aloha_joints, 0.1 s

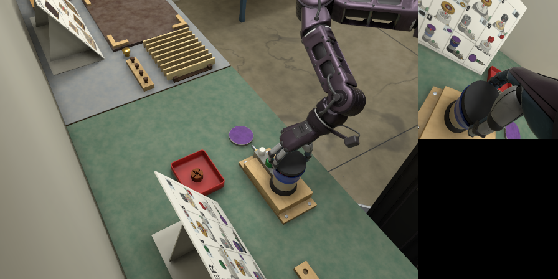R joints 86 56 -111 129 35 -78 105, 446 -189 147, 0 1 -100, 95 -32 -1, 71, tips 12 -2 105, 19 82 105, 4 82 105, -9 36 47, -18 35 43. Torso joints 805. Base. Camera 871 156 861, -31 -55 -78, -87 49 0
[1.503, 0.972, -1.943, 2.246, 0.608, -1.366, 1.824, 0.88, 0.012, -0.002, 0.105, 0.019, 0.082, 0.105, 0.004, 0.082, 0.105, -0.009, 0.036, 0.047, -0.018, 0.035, 0.043, 0.805, 0.000, 0.000, 0.000]

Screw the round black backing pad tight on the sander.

[1.709, 0.805, -2.196, 2.217, 0.722, -1.417, 2.180, 0.69, 0.016, 0.009, 0.106, 0.019, 0.075, 0.106, 0.005, 0.078, 0.105, -0.009, 0.036, 0.047, -0.018, 0.034, 0.044, 0.805, 0.000, 0.000, 0.000]
